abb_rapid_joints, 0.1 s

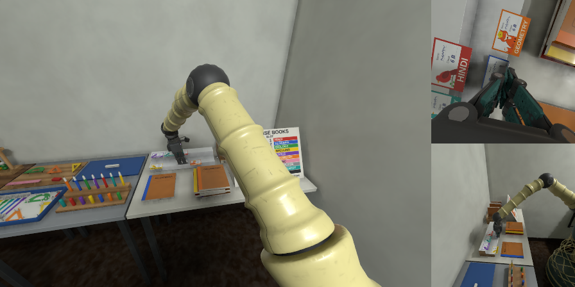R joints 125 2 6 71 -20 -57 122, 919 -241 65, -3 -18 -98, -95 33 -4, 0. Torso joints 490. Base. Head -29 28. Camera 130 -44 606, 77 -43 -47, -48 -88 0
MoveAbsJ [124.9,2.0,5.7,71.4,-19.6,-57.2,122.1], vmax, fine, tool0;
g_MoveTo 0.3;
Set_torso [489.6];
Set_base [0.0,0.0,0.0];
Set_head [-29.0,28.1];

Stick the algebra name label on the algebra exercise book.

MoveAbsJ [126.5,2.3,5.8,71.6,-19.1,-58.1,121.5], vmax, fine, tool0;
g_MoveTo 0.2;
Set_base [0.1,0.0,0.0];
